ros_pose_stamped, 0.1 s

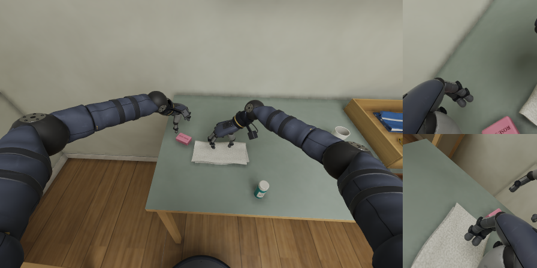R 598 -91 66, 0 0 -100, 1 100 0, 55, tips 15 12 124, 24 82 126, 7 82 125, -10 40 66, -22 39 59. L 684 89 113, 0 0 -100, -88 47 0, 74, tips 15 -2 125, 24 -91 125, 7 -92 125, -10 -40 66, -22 -39 59. Base. Head 0 49. Camera 129 0 677, 66 0 -75, 0 -100 0
right_pose: {position: {x: 0.5983, y: -0.0908, z: 0.0657}, orientation: {x: 0.007, y: 1.000, z: -0.001, w: 0.001}}
right_gripper: {position: 0.0551}
right_thumb: {thumb_x: 0.0149, thumb_y: 0.0117, thumb_z: 0.1244}
right_index: {index_x: 0.0238, index_y: 0.0817, index_z: 0.1256}
right_middle: {middle_x: 0.0066, middle_y: 0.0818, middle_z: 0.1253}
right_ring: {ring_x: -0.0095, ring_y: 0.0399, ring_z: 0.0661}
right_little: {little_x: -0.0216, little_y: 0.0394, little_z: 0.0590}
left_pose: {position: {x: 0.6839, y: 0.0889, z: 0.1134}, orientation: {x: 0.516, y: -0.856, z: 0.001, w: 0.000}}
left_gripper: {position: 0.0743}
left_thumb: {thumb_x: 0.0149, thumb_y: -0.0022, thumb_z: 0.1246}
left_index: {index_x: 0.0236, index_y: -0.0915, index_z: 0.1252}
left_middle: {middle_x: 0.0065, middle_y: -0.0916, middle_z: 0.1254}
left_ring: {ring_x: -0.0100, ring_y: -0.0401, ring_z: 0.0661}
left_little: {little_x: -0.0217, little_y: -0.0392, little_z: 0.0591}
base: {forward: 0.0000, left: 0.0000, turn_left: 0.000}
head: {pan: -0.001, tilt: 0.850}

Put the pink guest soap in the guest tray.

right_pose: {position: {x: 0.5995, y: -0.0908, z: 0.0615}, orientation: {x: 0.008, y: 1.000, z: -0.001, w: 0.001}}
right_gripper: {position: 0.0553}
right_thumb: {thumb_x: 0.0149, thumb_y: 0.0114, thumb_z: 0.1244}
right_index: {index_x: 0.0238, index_y: 0.0819, index_z: 0.1256}
right_middle: {middle_x: 0.0066, middle_y: 0.0822, middle_z: 0.1253}
right_ring: {ring_x: -0.0096, ring_y: 0.0404, ring_z: 0.0653}
right_little: {little_x: -0.0214, little_y: 0.0393, little_z: 0.0587}
left_pose: {position: {x: 0.6839, y: 0.0890, z: 0.1135}, orientation: {x: 0.516, y: -0.856, z: 0.001, w: 0.000}}
left_gripper: {position: 0.0748}
left_thumb: {thumb_x: 0.0149, thumb_y: -0.0019, thumb_z: 0.1246}
left_index: {index_x: 0.0236, index_y: -0.0917, index_z: 0.1251}
left_middle: {middle_x: 0.0065, middle_y: -0.0918, middle_z: 0.1254}
left_ring: {ring_x: -0.0099, ring_y: -0.0404, ring_z: 0.0661}
left_little: {little_x: -0.0212, little_y: -0.0395, little_z: 0.0583}
